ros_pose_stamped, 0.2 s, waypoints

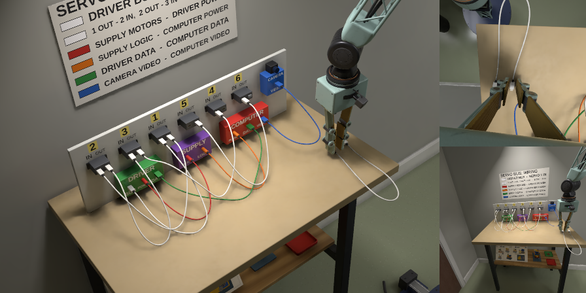R 287 -499 38, -1 -6 -100, 99 -10 0, 21. Base. Camera 1314 474 1198, -41 -65 -64, -81 59 -8
pose: {position: {x: 0.2866, y: -0.4989, z: 0.0379}, orientation: {x: 0.742, y: 0.670, z: -0.024, w: 0.021}}
gripper: {position: 0.0207}
base: {forward: 0.0000, left: 0.0000, turn_left: 0.000}

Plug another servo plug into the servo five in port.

pose: {position: {x: 0.2857, y: -0.5049, z: 0.0371}, orientation: {x: 0.742, y: 0.669, z: -0.024, w: 0.024}}
base: {forward: 0.0000, left: -0.0001, turn_left: -0.001}
